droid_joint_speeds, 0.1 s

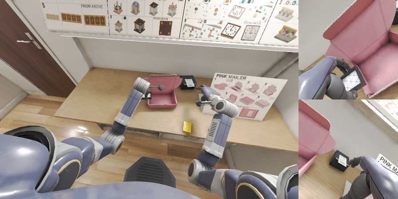R joints 2 13 16 101 20 -60 -24, 565 -263 935, 37 5 -93, 93 5 38, 96, tips 15 -12 123, 23 106 124, 6 106 126, -10 40 66, -22 39 60. L joints -6 28 -16 87 -9 -81 26, 564 93 897, -1 1 -100, -99 -10 1, 51, tips 15 -13 124, 24 -79 125, 6 -79 125, -10 -42 56, -22 -42 51. Torso joints 620. Base. Camera 106 10 1472, 59 8 -81, 14 -99 0

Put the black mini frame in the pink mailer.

[0.00, 0.00, 0.00, 0.00, 0.00, 0.00, 0.00, 0.00, 0.000, 0.000, 0.000, 0.000, 0.000, 0.000, 0.000, 0.000, 0.000, 0.000, 0.000, 0.000, 0.000, 0.000, 0.000, -0.45, 0.53, -0.08, -0.81, -0.16, 0.07, 0.59, 0.62, 0.000, 0.000, 0.000, 0.000, 0.000, 0.000, 0.000, 0.000, 0.000, 0.000, 0.000, 0.000, 0.000, 0.000, 0.000, 0.000, 0.000, 0.000, 0.00]
